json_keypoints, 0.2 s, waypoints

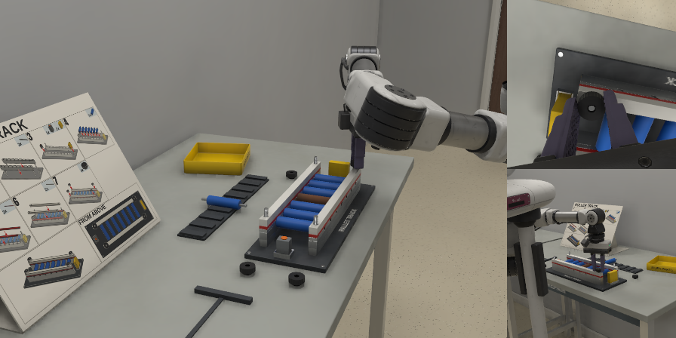R 524 -213 905, 0 -1 -100, 0 100 -1, 26. Base. Camera 811 1077 1354, -4 -94 -34, -100 4 -1
{"arm": {"points": [523.8, -212.3, 1024.9, 524.0, -236.1, 905.0, 523.9, -189.8, 904.8]}, "base": [0.0, 0.0, 0.000]}

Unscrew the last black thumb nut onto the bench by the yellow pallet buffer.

{"arm": {"points": [524.5, -212.0, 1024.9, 534.6, -227.9, 905.0, 515.2, -197.1, 904.8]}, "base": [-0.1, 0.0, 0.000]}
